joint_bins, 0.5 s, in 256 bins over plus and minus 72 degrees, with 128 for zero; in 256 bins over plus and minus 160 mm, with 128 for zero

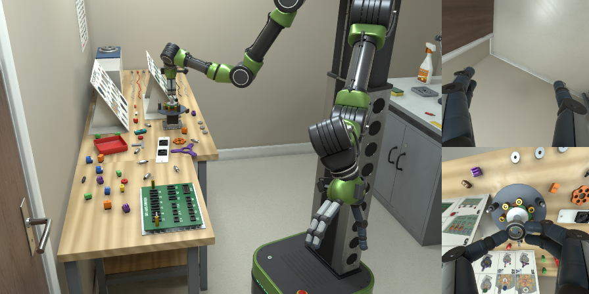R joints 43 23 84 -40 -84 -120, 436 -661 973, -2 -9 -100, 29 95 -9, 22, tips 0 -18 128, 12 21 131, -12 21 131. L joints 41 37 76 -30 -114 -46, 532 685 1057, 33 34 -88, -94 6 -33, 126, tips 0 75 145, 12 -74 147, -12 -74 147. Torso joints 716. Base. Camera 1101 1258 1654, -40 -81 -43, -90 44 1

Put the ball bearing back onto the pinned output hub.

128 127 126 128 130 130 15 128 128 128 128 128 128 128 128 128 128 128 128 128 128 128 255 128 128 128 128 128 128 128 128 128 128 128 128 128
